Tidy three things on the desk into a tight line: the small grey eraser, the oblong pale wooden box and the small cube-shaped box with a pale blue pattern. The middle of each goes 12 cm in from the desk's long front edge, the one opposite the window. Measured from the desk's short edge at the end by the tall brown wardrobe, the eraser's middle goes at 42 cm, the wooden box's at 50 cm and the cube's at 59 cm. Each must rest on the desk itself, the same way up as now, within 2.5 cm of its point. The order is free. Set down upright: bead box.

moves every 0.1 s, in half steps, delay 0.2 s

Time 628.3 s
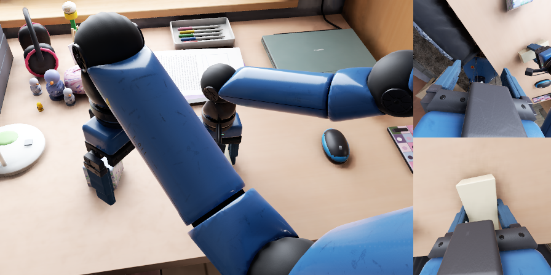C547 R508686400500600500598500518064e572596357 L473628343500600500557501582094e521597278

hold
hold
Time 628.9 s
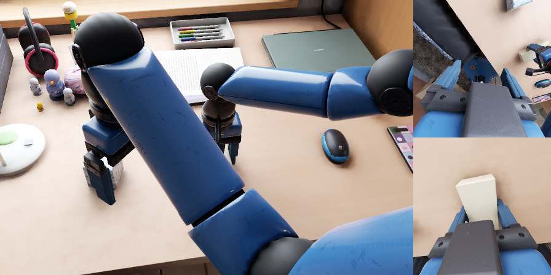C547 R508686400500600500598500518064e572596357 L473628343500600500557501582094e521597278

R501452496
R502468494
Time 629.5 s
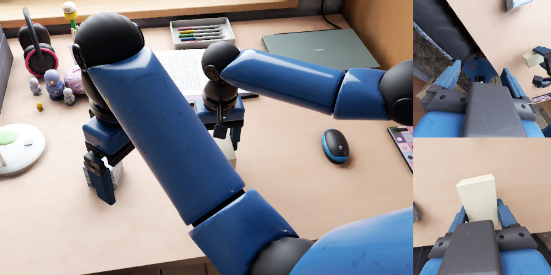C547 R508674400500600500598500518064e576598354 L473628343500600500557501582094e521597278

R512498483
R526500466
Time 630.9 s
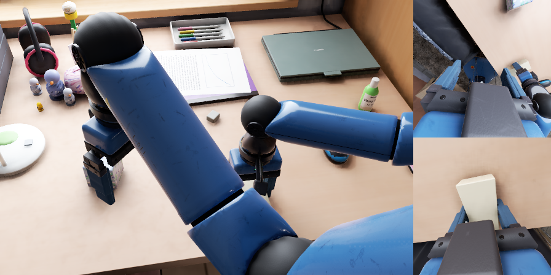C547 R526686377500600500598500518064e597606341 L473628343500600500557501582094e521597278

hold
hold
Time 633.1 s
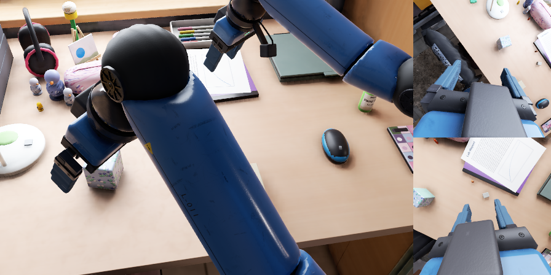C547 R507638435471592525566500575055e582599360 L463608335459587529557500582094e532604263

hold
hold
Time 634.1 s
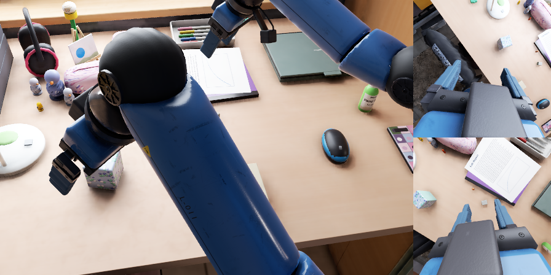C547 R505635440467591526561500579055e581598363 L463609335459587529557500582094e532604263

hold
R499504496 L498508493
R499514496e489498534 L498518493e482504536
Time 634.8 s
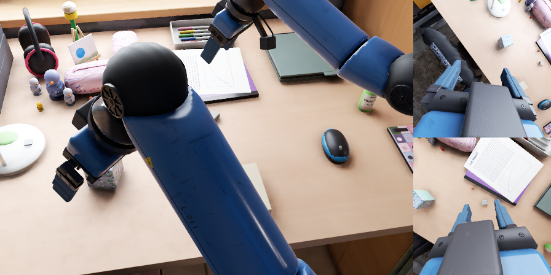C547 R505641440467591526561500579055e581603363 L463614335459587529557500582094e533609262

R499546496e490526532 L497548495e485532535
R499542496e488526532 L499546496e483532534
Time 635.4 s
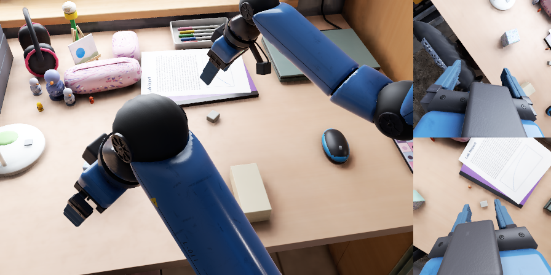C547 R505655440467591526561500579055e581615363 L463628335459587529557500582094e533621262

R499538496e490526530 L499542496e483530534
R499538496e490526530 L499542496e483530534
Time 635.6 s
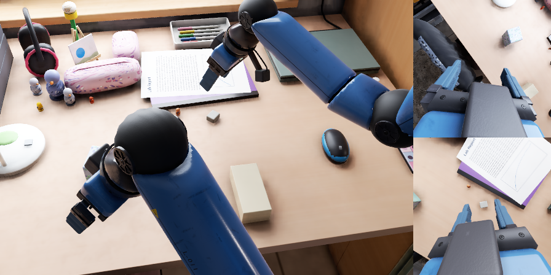C547 R505660440467591526561500579055e581619363 L463633335459587529557500582094e533626262

R499540496e490526530 L497542495e483530534
R501542496e490526530 L497544495e483530532
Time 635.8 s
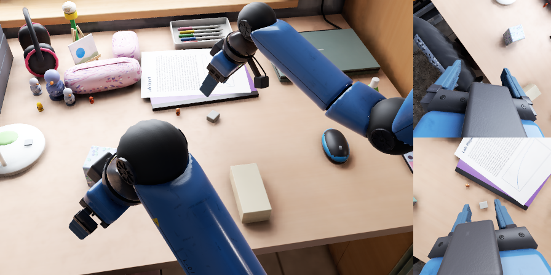C547 R505664440467591526561500579055e581624363 L463637335459587529557500582094e533630262

R501540496e490526530 L499544496e483530532
R500538494e490526530 L499542496e483530534
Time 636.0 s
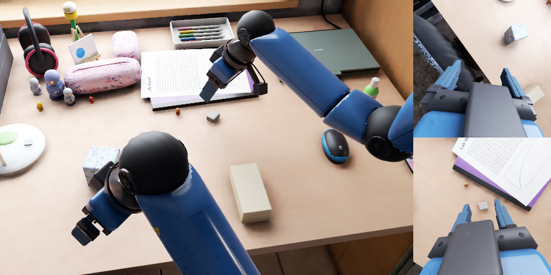C547 R505668440467591526561500579055e581628363 L463642335459587529557500582094e533634262

R499538496e490526530 L497542495e483530532
R499538496e490526530 L497540495e483530534
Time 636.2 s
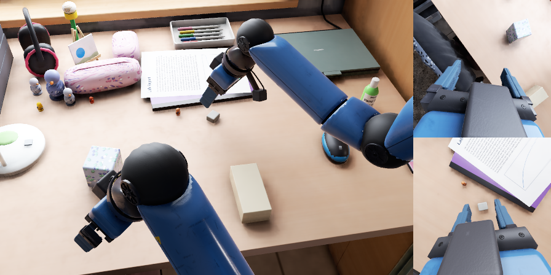C547 R505673440467591526561500579055e581632363 L463646335459587529557500582094e533639262

R499530496e488526530 L499532496e480530538
R499516496e488514530 L499520496e480518538
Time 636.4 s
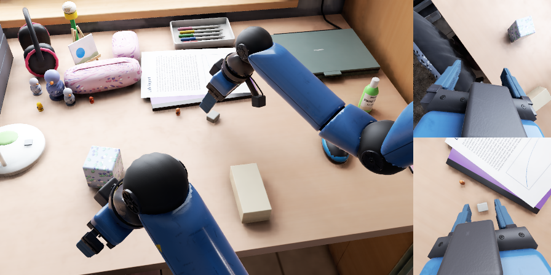C547 R505677440467591526561500579055e581637363 L463651334459587529557500582094e533643262

hold
hold
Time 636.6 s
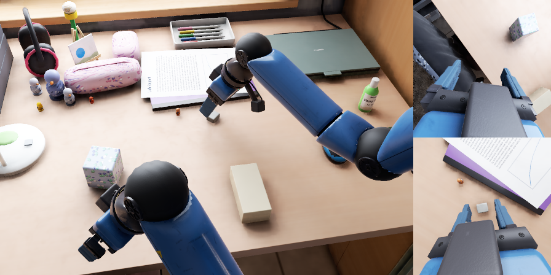C547 R505680440467591526561500579055e581641364 L463654334459587528557500582094e533648263

hold
hold
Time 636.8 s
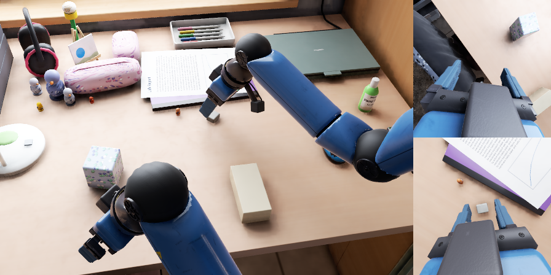C547 R505680440467591526561500579055e580643364 L463654335459587528557500582094e532649263

hold
R500504494500496500500
R501506492500492500500
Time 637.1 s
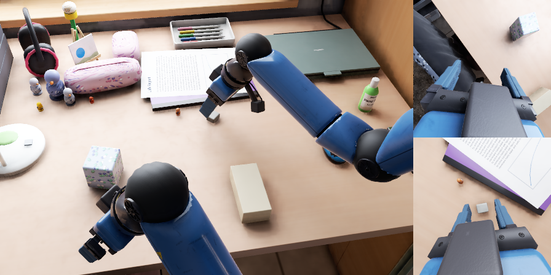C547 R505680440467591526561500579055e580642364 L463654334459587529557500582094e532649263

R501516490500490500500
R501528492500492500500
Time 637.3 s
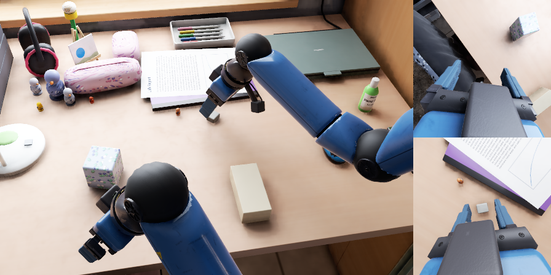C547 R505680440466591526560500580055e581643364 L463654334459587528557500582094e532649263

R500530494
R499522496500498500460
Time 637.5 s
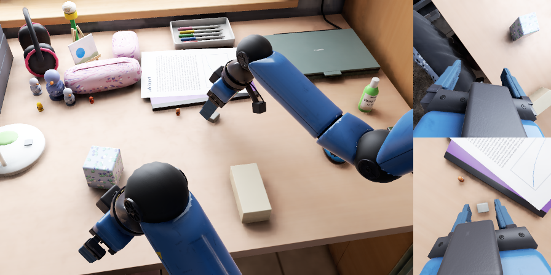C547 R505682439465591524557500582055e581643363 L463654334459587529557500582094e532649263

R499514496500500500460
R501506496500500500460
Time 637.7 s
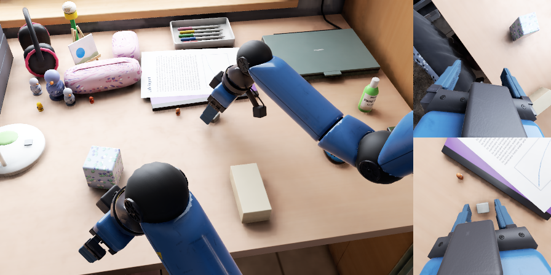C547 R505685439465591524556500583055e582643363 L463654334459587529557500582094e532649263

hold
hold
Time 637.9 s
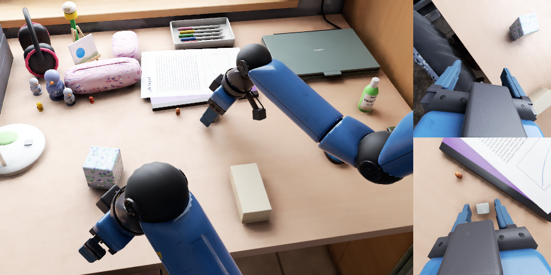C547 R505687439465591523556500583055e582643363 L463654334459587528557500582094e532649263

R499500496500500500460
hold
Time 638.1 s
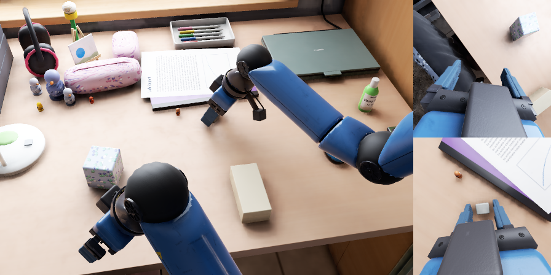C547 R505687439465591523556500583041e582643363 L463654334459587529557500582094e532649263

hold
hold
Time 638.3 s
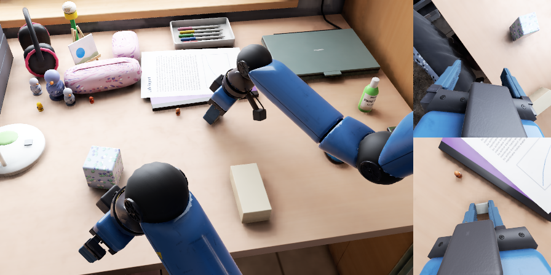C547 R505687439465591523556501583029e582643363 L463654334459587529557500582094e532649263

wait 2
R499490496
R499476496
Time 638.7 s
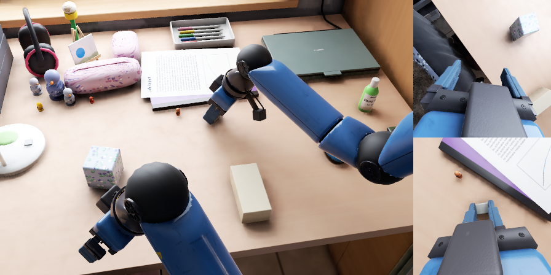C547 R505687439465591523556501583029e582643363 L463654334459587529557500582094e532649263

R499458497
R499450496
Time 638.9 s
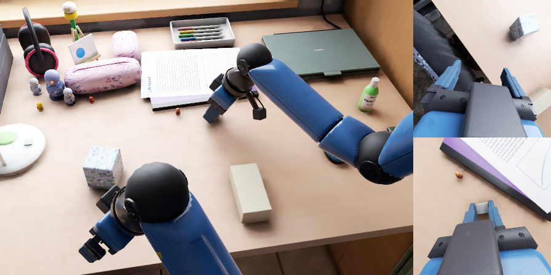C547 R505685439465591523556501583029e582643363 L463654334459587528557500582094e532649263

R501456496
R501470496
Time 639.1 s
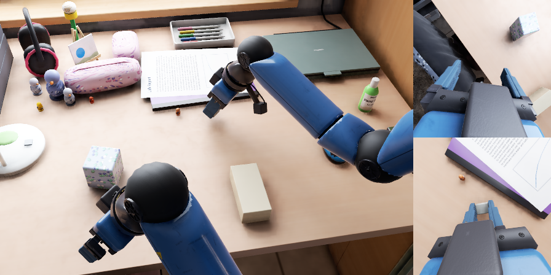C547 R505680439464590523556501583029e581643363 L463654334459587528557500582094e532649263

R499484496
hold
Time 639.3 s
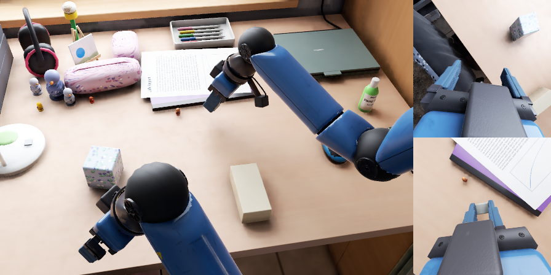C547 R505676439465591523556501583029e580642364 L463654334459587529557500582094e532649263

hold
hold
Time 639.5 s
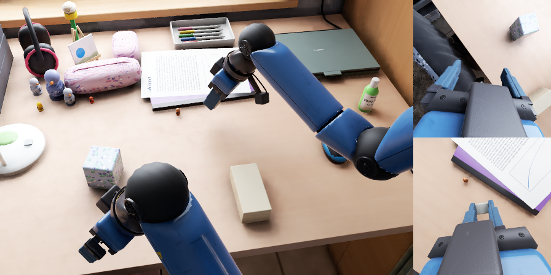C547 R505674439465591523556501583029e580642365 L463654334459587529557500582094e532649263

hold
hold
R501500498
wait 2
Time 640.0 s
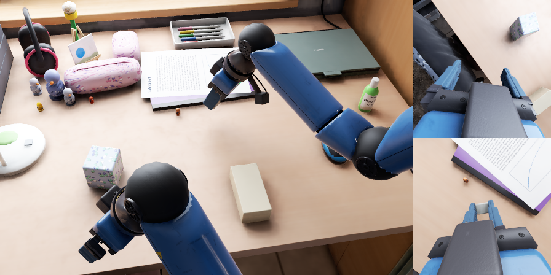C547 R505675439465591523556501583029e580642365 L463654334459587529557500582094e532649263

hold
R506490489503496499500
R514480477503492499500
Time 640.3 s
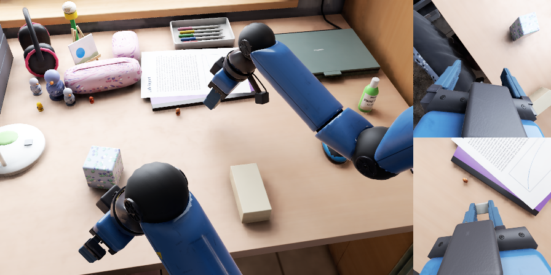C547 R505675439465591523556501583029e580642365 L463654334459587529557500582094e532649263

R528482450501484498500
R543492424500474500500
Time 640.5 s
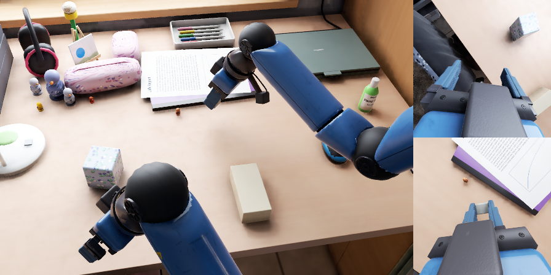C547 R506674439465591523555500584029e580642364 L463654334459587528557500582094e532649263

R554498410500468500500
R558502405500464500500
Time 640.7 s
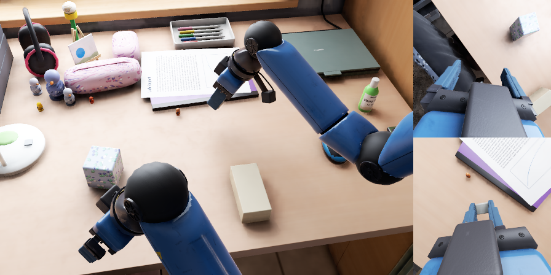C547 R509671434464591522550499586029e583644362 L462654334459587528557500582094e532649263

R558504403500464500500
R558506403499464497500
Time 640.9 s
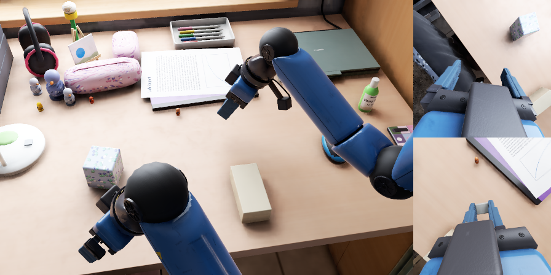C547 R515671425461590518540499592029e589647356 L463654334459587528557500582094e532649263

R556506403499464497500
R559506401500464500500
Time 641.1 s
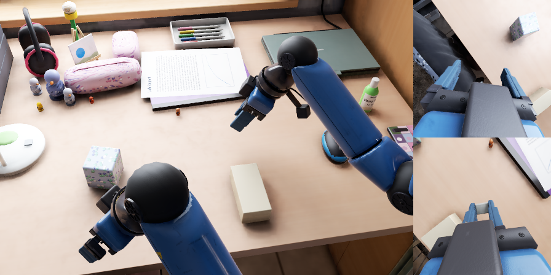C547 R522671415459590512527499596029e596650349 L463654334459587529557500582094e532649263

R559508401500464500500
R556512403498466499500
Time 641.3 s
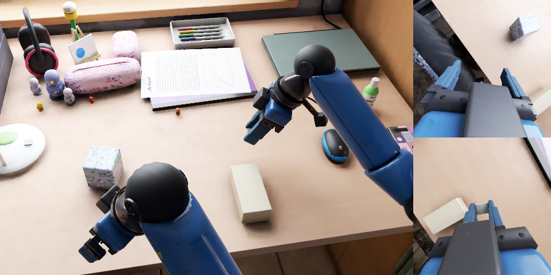C547 R528671405458591507514499599029e602651343 L463654334459587528557500582094e532649263

R551528413498470499500
R539546431500476500500
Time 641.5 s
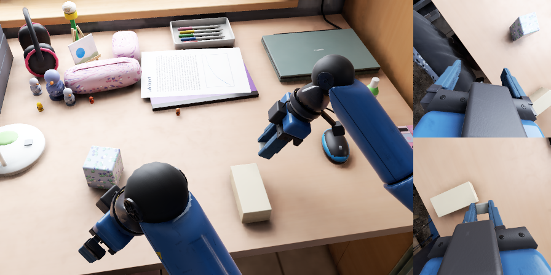C547 R535671395457590501500499600029e610652335 L463654334459587529557500582094e532649263

R522556457501484498500
R507556479
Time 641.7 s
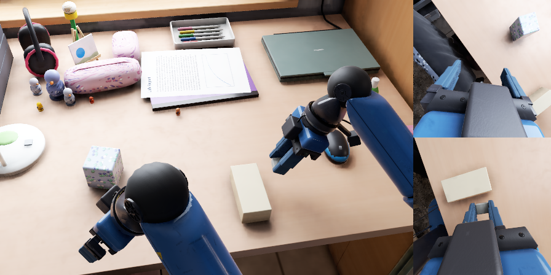C547 R541674386457590496489499599029e616651328 L463654334459587529557500582094e532649263

R501544492
R499530496
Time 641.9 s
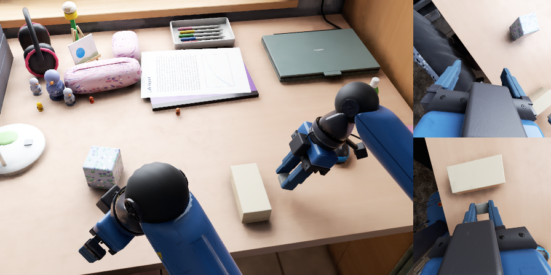C547 R544680381458591493482499598029e621650324 L463654334459587529557500582094e532649263

R499516496
R497508495500500500518
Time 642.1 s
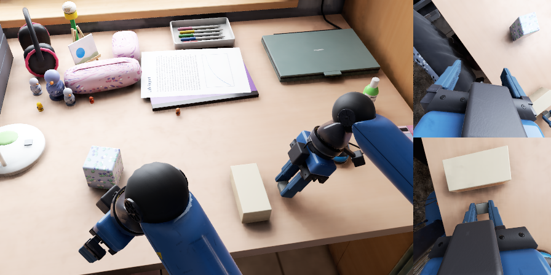C547 R544685380458591493481499598029e622650323 L463654334459587528557500582094e532649263

hold
hold
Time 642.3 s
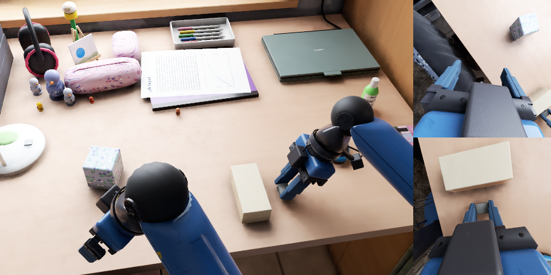C547 R544686381458591493482499598029e622649322 L463654334459587528557500582094e532649263

hold
hold
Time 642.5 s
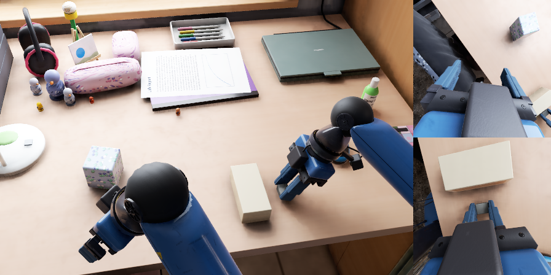C547 R544687381458591493481499598036e622649322 L463654334459587529557500582094e532649263

hold
hold
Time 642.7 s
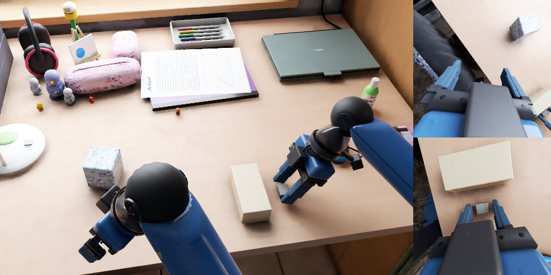C547 R544687381458591493481499598047e622649322 L463654334459587529557500582094e532649263

hold
R497504495
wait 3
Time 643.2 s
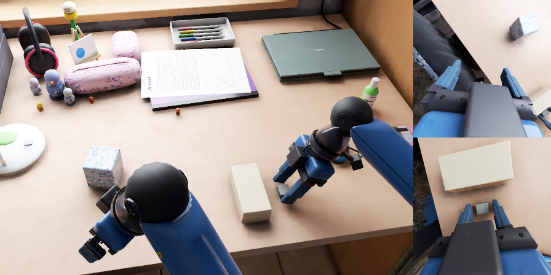C547 R544687381458591493481500598047e622650322 L463654334459587529557500582094e532649263

R498484493500500500540
R496466494500500500540
R478450497500502500540
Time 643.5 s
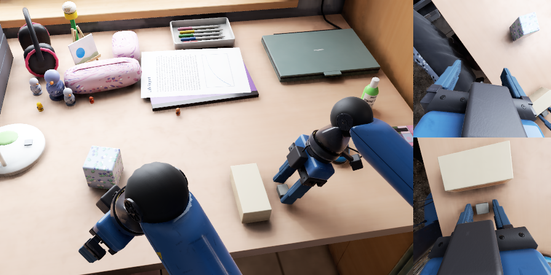C547 R544687381458591493481500598047e622650322 L463654334459587528557500582094e532649263

R456444499500504500540
R426450502501506498540
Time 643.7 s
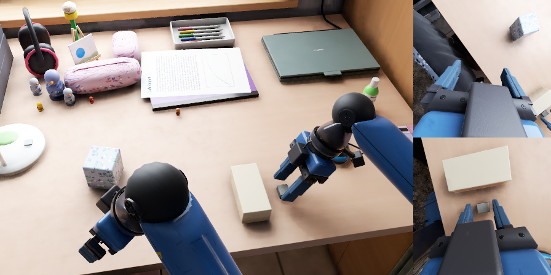C547 R544683380458590492482500598047e622650323 L463654334459587529557500582094e532649263

R402464504499508497528
R391476507498510499500
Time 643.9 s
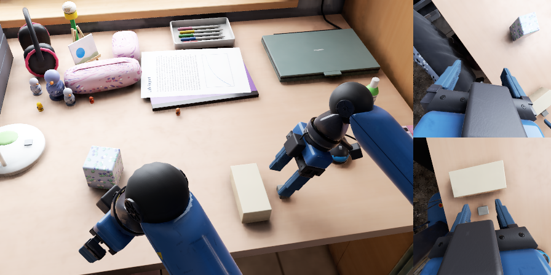C547 R539676381458590493483500599065e619651327 L463654334459587529557500582094e532649263

R391482507500510500500
R389484506502510501500
